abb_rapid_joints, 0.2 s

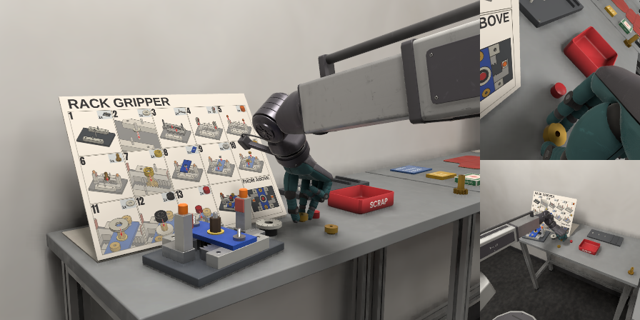R joints 9 79 170 -37 -73 87, 704 -209 26, 1 1 -100, 7 -100 -1, 18, tips 15 27 121, 24 58 122, 6 60 123, -8 28 64, -17 31 57. Torso joints 713. Camera 165 490 280, 71 -69 -16, -70 -72 -1
MoveAbsJ [9.1,78.8,169.8,-37.4,-72.7,86.7], vmax, fine, tool0;
g_MoveTo 17.5;
Set_thumb [14.8,26.7,121.1];
Set_index [23.6,58.4,122.0];
Set_middle [5.9,59.9,122.8];
Set_ring [-7.6,28.3,64.2];
Set_little [-16.9,31.0,56.6];
Set_torso [713.2];

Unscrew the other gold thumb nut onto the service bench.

MoveAbsJ [9.1,77.9,173.7,-37.8,-72.7,87.4], vmax, fine, tool0;
g_MoveTo 3.0;
Set_thumb [16.8,40.9,116.3];
Set_index [22.3,51.6,120.1];
Set_middle [5.6,52.6,119.6];
Set_ring [-7.8,28.3,62.8];
Set_little [-16.2,31.0,58.1];
